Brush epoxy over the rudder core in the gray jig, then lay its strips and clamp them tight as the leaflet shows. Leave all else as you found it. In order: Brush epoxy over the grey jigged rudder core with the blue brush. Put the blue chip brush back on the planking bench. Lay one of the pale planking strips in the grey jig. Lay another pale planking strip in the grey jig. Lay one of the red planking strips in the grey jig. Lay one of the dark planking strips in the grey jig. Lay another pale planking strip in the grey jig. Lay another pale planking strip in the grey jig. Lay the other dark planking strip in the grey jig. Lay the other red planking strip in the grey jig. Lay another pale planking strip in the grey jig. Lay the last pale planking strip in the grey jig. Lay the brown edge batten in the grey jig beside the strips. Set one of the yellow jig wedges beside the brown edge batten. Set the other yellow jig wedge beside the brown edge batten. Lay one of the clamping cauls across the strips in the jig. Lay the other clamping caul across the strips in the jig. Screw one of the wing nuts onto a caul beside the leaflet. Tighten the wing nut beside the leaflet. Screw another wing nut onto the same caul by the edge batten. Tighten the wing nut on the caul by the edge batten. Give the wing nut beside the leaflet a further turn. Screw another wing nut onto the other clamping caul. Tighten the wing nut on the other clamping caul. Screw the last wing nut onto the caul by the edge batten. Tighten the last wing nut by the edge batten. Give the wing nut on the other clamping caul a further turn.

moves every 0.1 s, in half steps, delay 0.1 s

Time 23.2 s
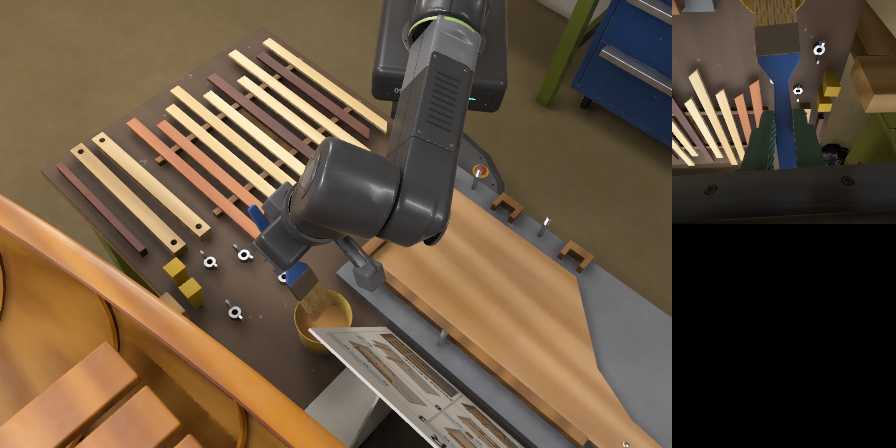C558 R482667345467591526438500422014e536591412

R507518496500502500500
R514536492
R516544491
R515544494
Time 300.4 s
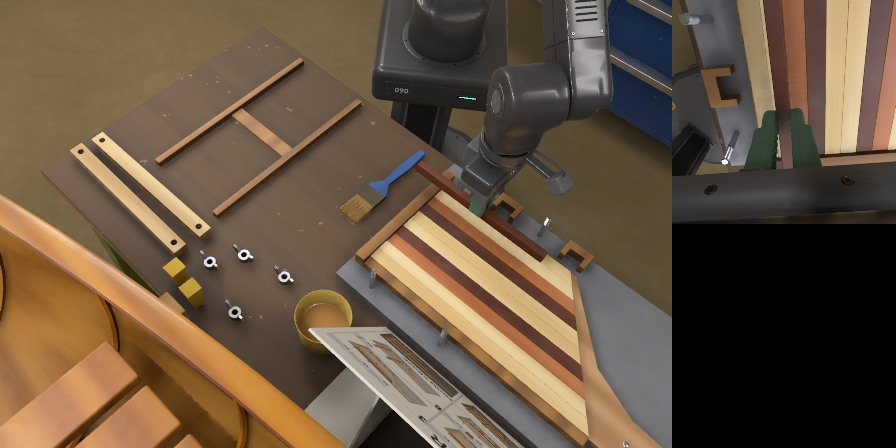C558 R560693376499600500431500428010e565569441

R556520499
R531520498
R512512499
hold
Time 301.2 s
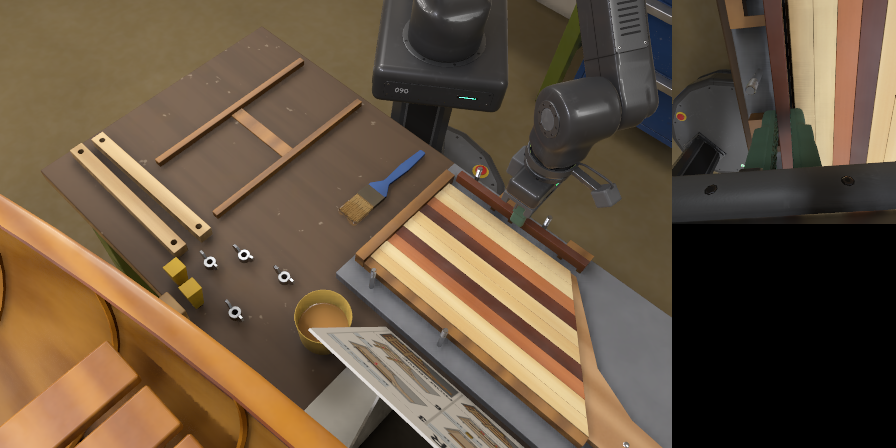C558 R572697375500600500431500428010e570571438

R497500503
R495500504
hold
hold
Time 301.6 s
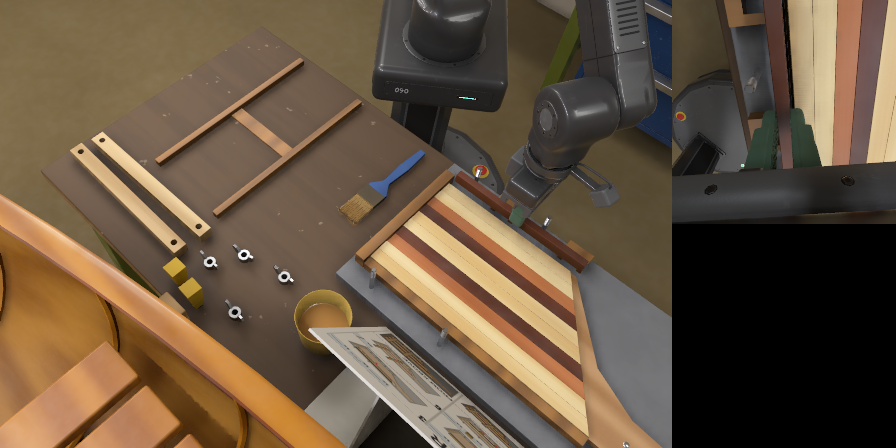C558 R571698376500600500431500428010e569571438

hold
hold
hold
hold
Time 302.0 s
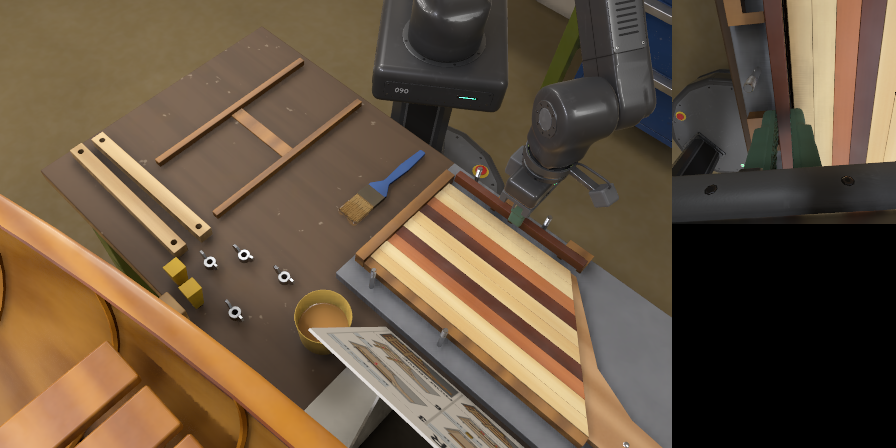C558 R571698376500600500431500428010e569571438

hold
hold
hold
hold
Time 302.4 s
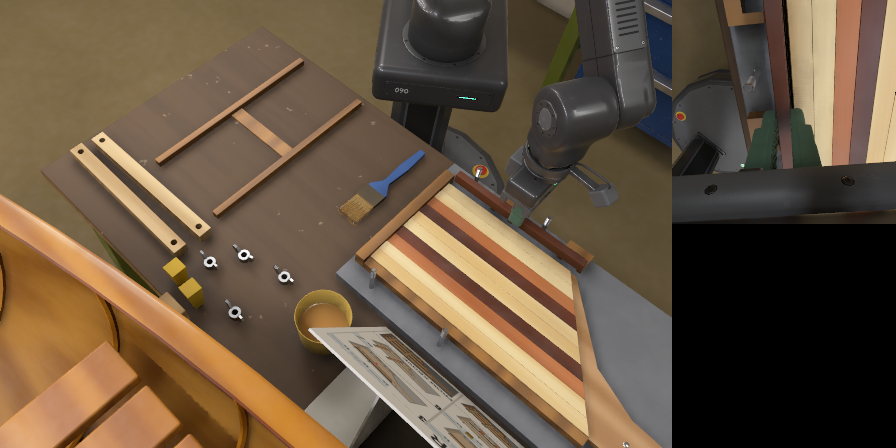C558 R571698376500600500431500428010e569571438

hold
hold
hold
hold
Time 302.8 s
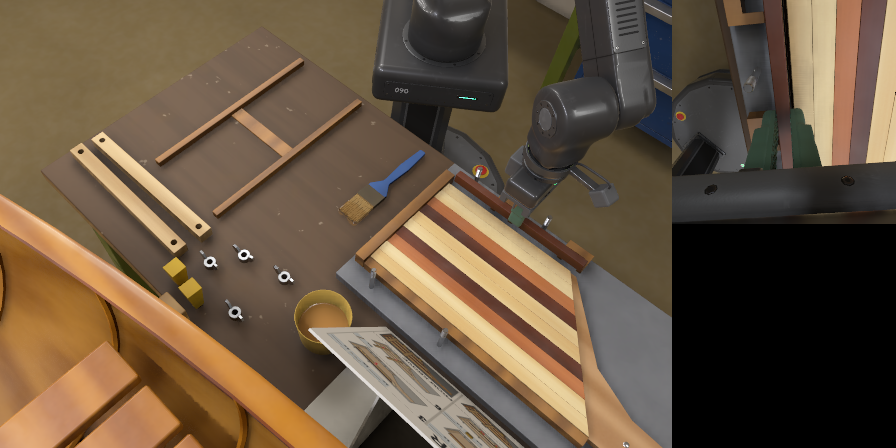C558 R571698376500600500431500428010e569571438

hold
hold
hold
hold
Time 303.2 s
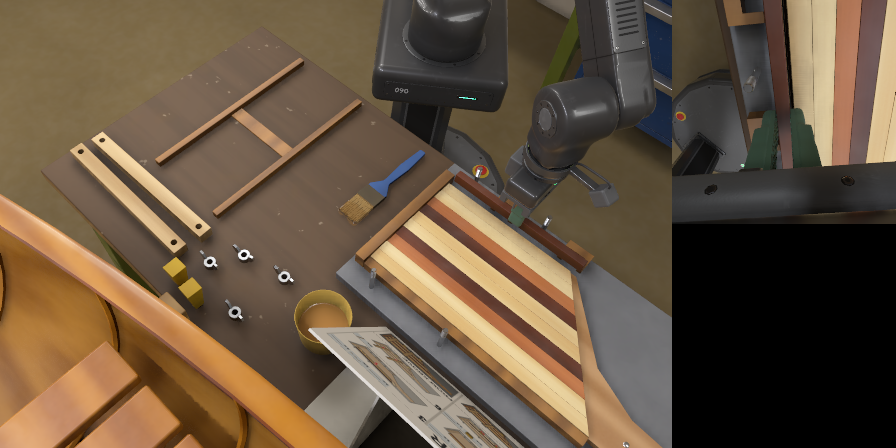C558 R571698376500600500431500428010e569571438

hold
hold
hold
hold
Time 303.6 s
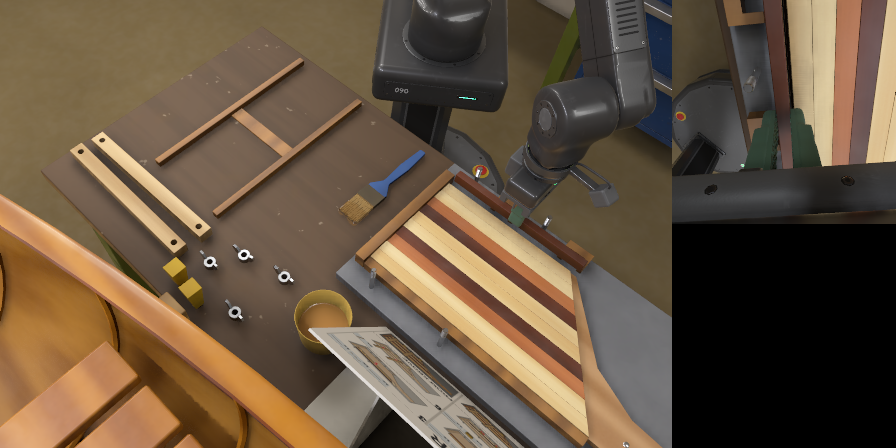C558 R571698376500600500431500428010e569571438

hold
hold
hold
hold
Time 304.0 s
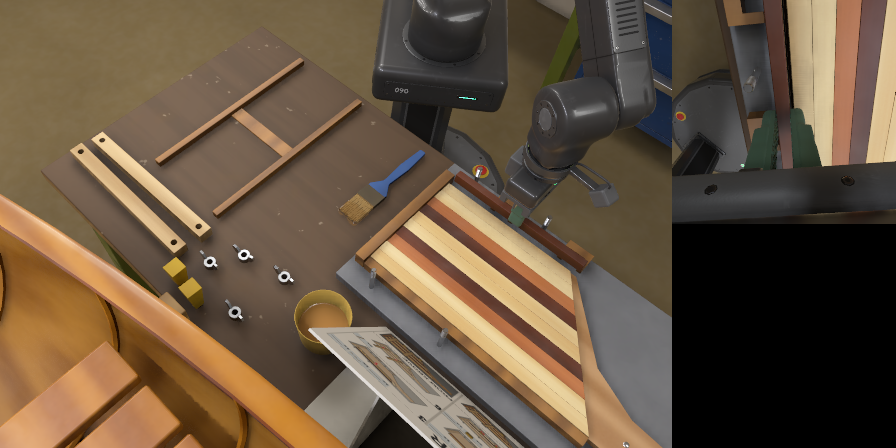C558 R571698376500600500431500428010e569571438

hold
hold
hold
hold
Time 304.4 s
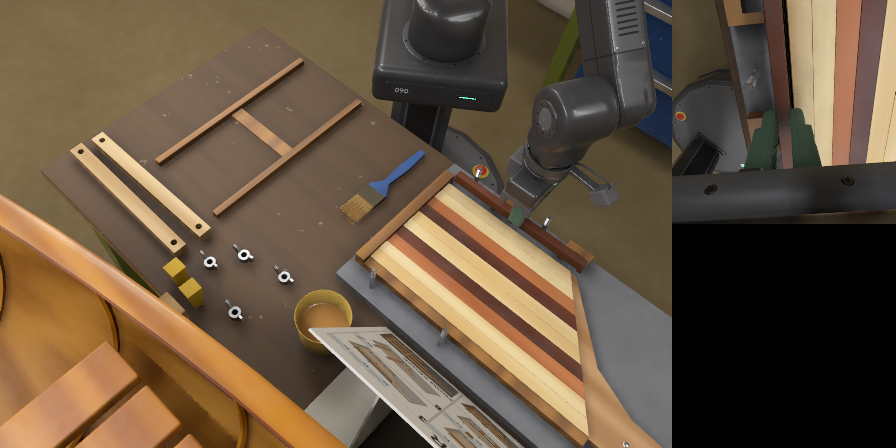C558 R571698376500600500431500428010e569571438

hold
hold
hold
hold
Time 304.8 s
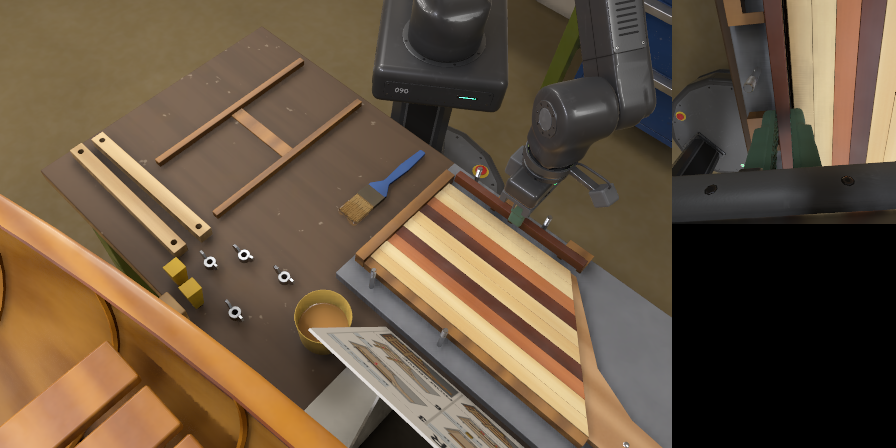C558 R571698376500600500431500428010e569571438

hold
hold
hold
hold
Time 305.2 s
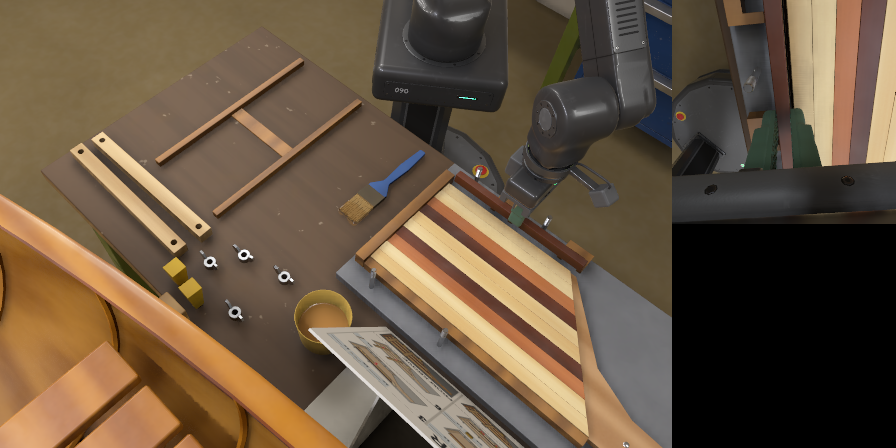C558 R571698376500600500431500428010e569571438

hold
hold
hold
hold
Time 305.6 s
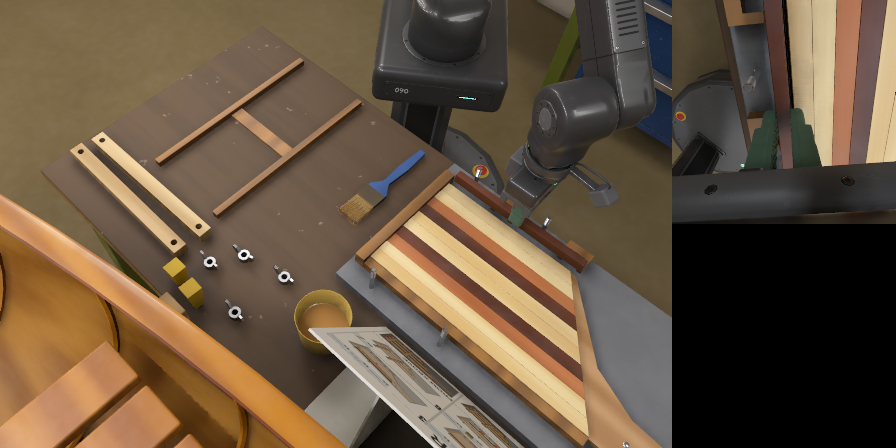C558 R571698376500600500431500428010e569571438

hold
hold
hold
hold
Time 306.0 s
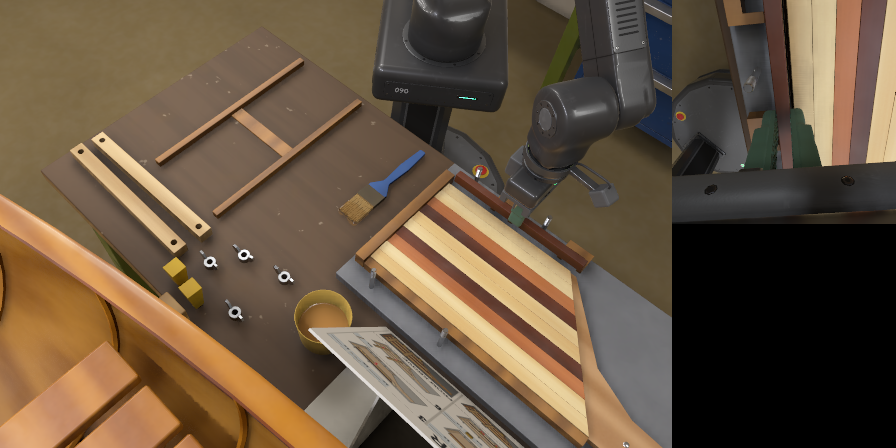C558 R571698376500600500431500428010e569571438

hold
hold
hold
hold
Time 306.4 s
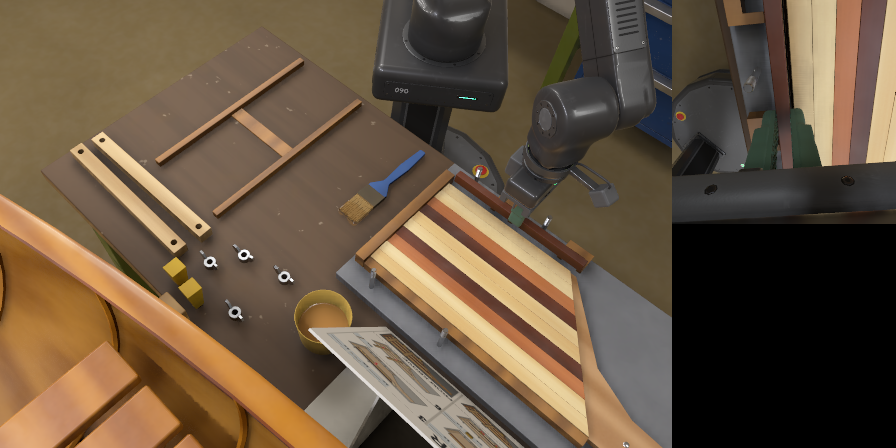C558 R571698376500600500431500428010e569571438

hold
hold
hold
hold
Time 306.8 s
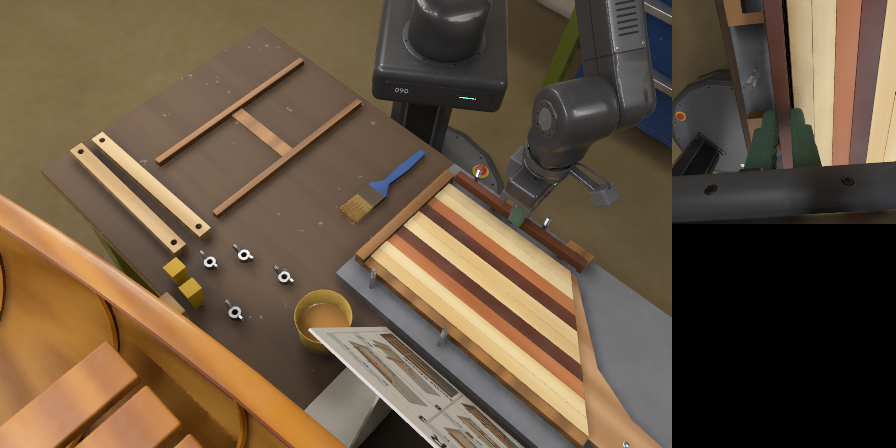C558 R571698376500600500431500428010e569571438

hold
hold
hold
hold
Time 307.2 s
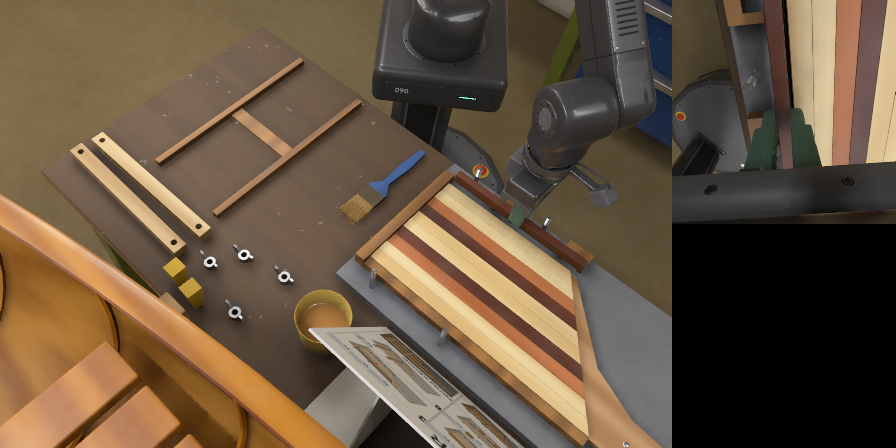C558 R571698376500600500431500428010e569571438

hold
hold
R499504502
R497510503
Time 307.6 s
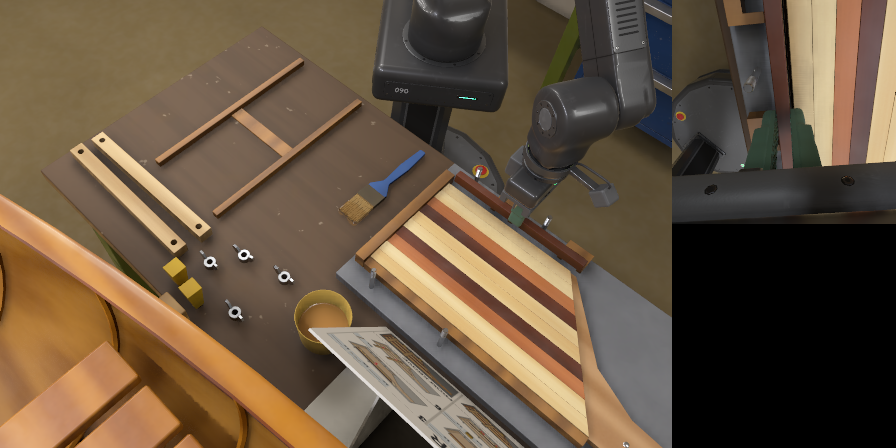C558 R571698376500600500431500428010e569571438

R495518504
R497522505
R499518504
R499508502500500500514
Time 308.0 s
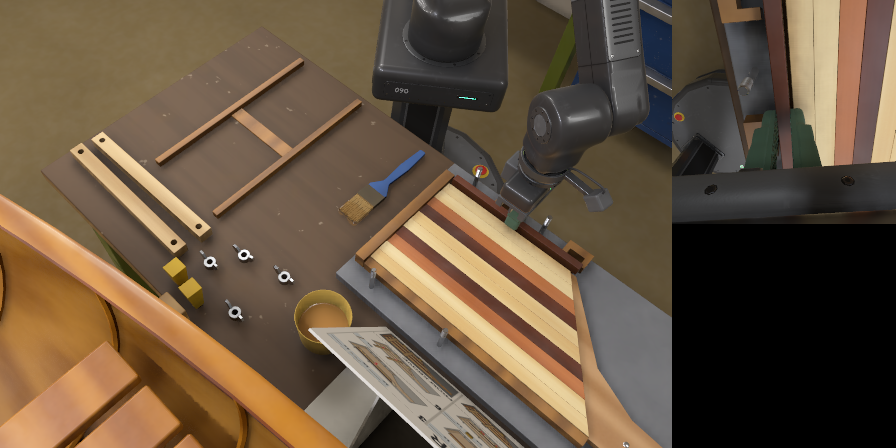C558 R571702376500600500431500428010e570572435

R499502502500500500506
hold
hold
hold
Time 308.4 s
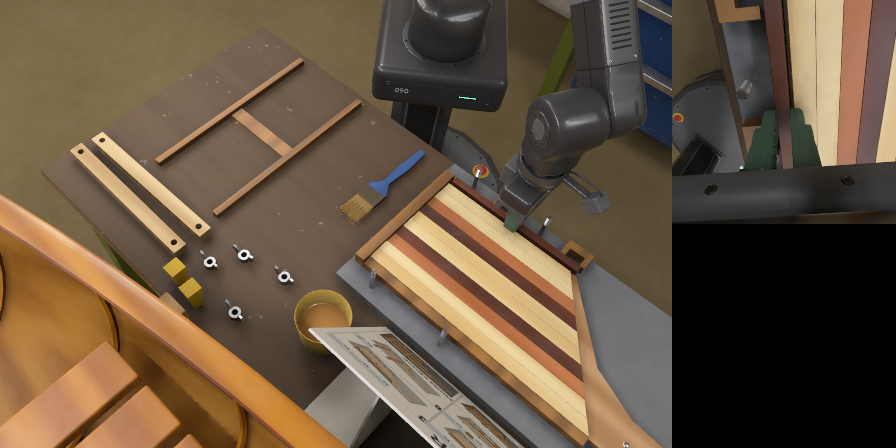C558 R570703376500600500431500428014e570573435

hold
hold
hold
R499496502
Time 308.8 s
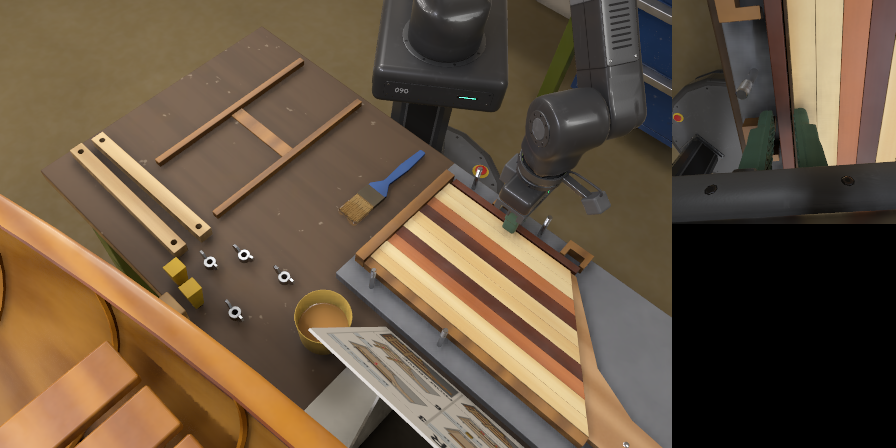C558 R570703376500600500431500428016e570573435

R497484503
R497470505
R497470505
R497478503
